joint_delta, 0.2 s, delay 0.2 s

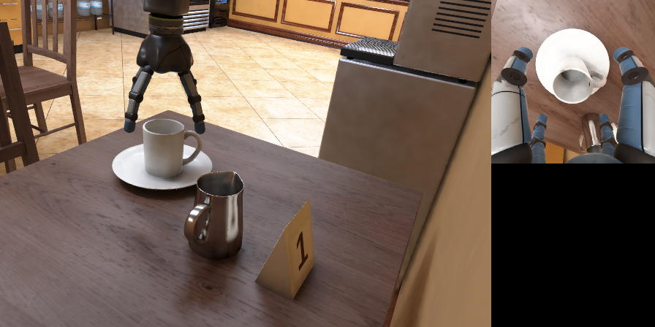R joints -72 -61 -105 84 121 -80 -71, 259 -497 127, 0 0 -100, -76 -64 0, 150, tips 0 -86 147, 86 0 146, 0 86 146, -86 0 146. Camera -464 -422 411, 84 -29 -46, -27 -96 11

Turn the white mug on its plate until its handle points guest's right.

R495466461525468552515500t500499500i500500500m500500500r501500500
